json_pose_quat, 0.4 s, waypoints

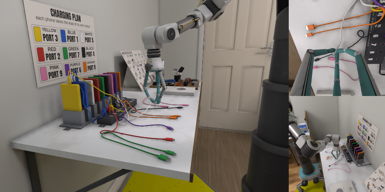R 421 -252 42, -4 -2 -100, 83 -55 -2, 0, tips 0 -12 197, 4 2 198, -3 2 199. Base. Camera 214 562 286, 30 -92 -25, -95 -30 -2
{"arm": {"position": [0.421, -0.252, 0.042], "rotation": [0.001, -0.881, -0.472, 0.023], "gripper": 0.000, "thumb": [0.000, -0.012, 0.197], "index": [0.004, 0.002, 0.198], "middle": [-0.003, 0.002, 0.199]}, "base": [0.000, 0.000, 0.000]}

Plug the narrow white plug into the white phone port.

{"arm": {"position": [0.431, -0.256, 0.045], "rotation": [0.009, -0.784, -0.621, 0.002], "gripper": 0.054, "thumb": [0.000, 0.018, 0.184], "index": [-0.035, -0.020, 0.173], "middle": [0.037, -0.021, 0.173]}}
